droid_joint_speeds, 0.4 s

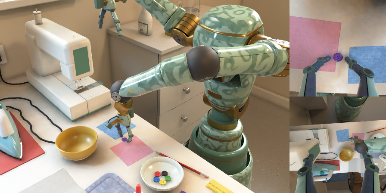R joints 156 49 -118 96 127 -104 -47, 371 -211 328, 0 0 -100, 0 100 0, 83, tips 0 -50 96, 0 49 97. L joints 112 -10 -129 72 119 -57 159, 423 -95 11, 0 0 -100, 0 -100 0, 25, tips 0 18 96, 0 -17 97. Torso joints 244. Camera 837 467 597, -57 -63 -53, -74 67 0

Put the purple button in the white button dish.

[0.00, 0.00, 0.00, 0.00, 0.00, 0.00, 0.00, 0.00, 0.000, 0.000, 0.000, 0.000, 0.000, 0.000, -0.01, -0.01, 0.00, -0.03, 0.00, -0.01, -0.01, 0.82, 0.000, -0.012, 0.000, 0.000, 0.011, 0.002, 0.000]
